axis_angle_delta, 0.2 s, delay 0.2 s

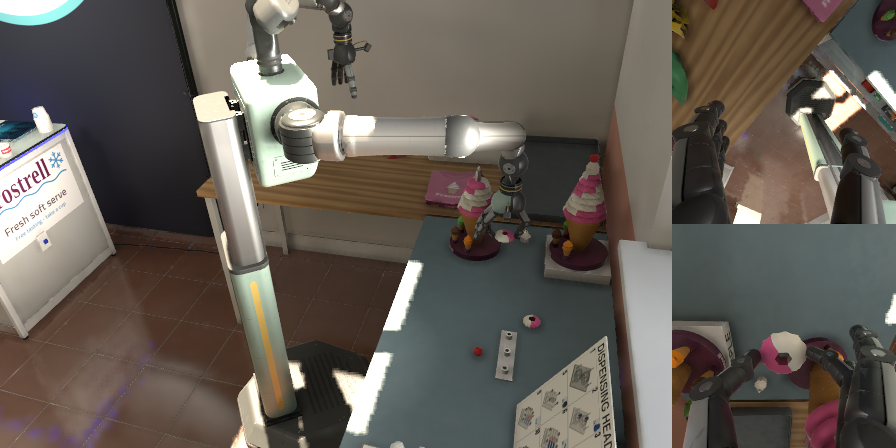R 618 -256 929, -2 2 -100, -86 50 3, 50, tips 0 -36 145, 23 80 145, 0 32 147, -23 78 145. L 347 321 1244, 0 0 -100, 0 -100 0, 126, tips 0 76 145, 23 -74 147, 0 -74 147, -23 -74 147. Base. Camera -159 -1424 1902, 19 81 -55, 95 -29 -10

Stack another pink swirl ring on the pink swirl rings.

right position: -0.1 0.1 8.6; rotation: 0.00 0.03 -1.00 26.4; gripper: 3.6; thumb: 0.0 1.0 -0.1; index: 0.0 0.0 0.0; middle: 0.0 -1.4 -0.3; ring: 0.0 0.0 0.0
left position: 0.0 0.0 0.0
base: 0.0 0.0 0.0
